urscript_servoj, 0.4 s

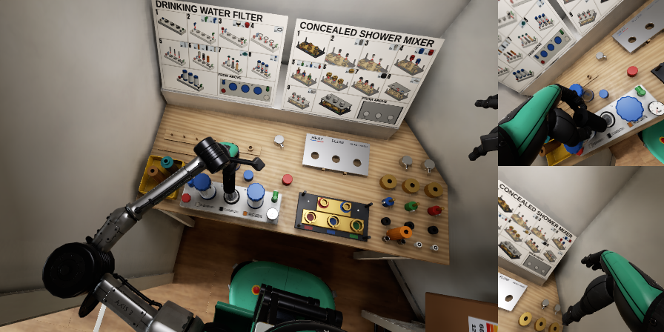R joints -31 138 48 94 94 -53 49, 586 -208 465, 21 0 -98, 98 0 21, 96, tips 15 -12 123, 21 106 124, 4 106 125, -13 107 122, -28 104 102. L joints 112 78 -108 115 82 -75 42, 429 319 227, -33 -2 -94, -94 -6 33, 30, tips 15 -23 124, 24 -68 125, 6 -69 125, -10 -43 56, -22 -42 51. Torso joints 330. Base. Camera 204 191 1023, 30 9 -95, 25 -97 -1
servoj([-0.5356, 2.4031, 0.8437, 1.6473, 1.6363, -0.9329, 0.8480]) # right
rq_move(0) # right
set_thumb([0.015, -0.012, 0.123]) # right
set_index([0.021, 0.106, 0.124]) # right
set_middle([0.004, 0.106, 0.125]) # right
set_ring([-0.013, 0.107, 0.122]) # right
set_little([-0.028, 0.104, 0.102]) # right
servoj([1.9497, 1.3602, -1.8925, 2.0036, 1.4282, -1.3098, 0.7267]) # left
rq_move(175) # left
set_thumb([0.015, -0.023, 0.124]) # left
set_index([0.024, -0.068, 0.125]) # left
set_middle([0.006, -0.069, 0.125]) # left
set_ring([-0.010, -0.043, 0.056]) # left
set_little([-0.022, -0.042, 0.051]) # left
set_torso([0.330])
set_base([0.000, 0.000, 0.0000])

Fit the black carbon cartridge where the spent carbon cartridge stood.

servoj([-0.5375, 2.4040, 0.8438, 1.6449, 1.6370, -0.9321, 0.8466]) # right
servoj([1.9368, 1.5606, -1.8869, 2.2537, 1.1899, -1.1964, 0.8322]) # left
rq_move(216) # left
set_thumb([0.015, -0.035, 0.122]) # left
set_index([0.023, -0.063, 0.124]) # left
set_middle([0.006, -0.063, 0.123]) # left
set_ring([-0.011, -0.044, 0.055]) # left
set_little([-0.021, -0.042, 0.051]) # left
set_base([0.000, 0.000, -0.0001])
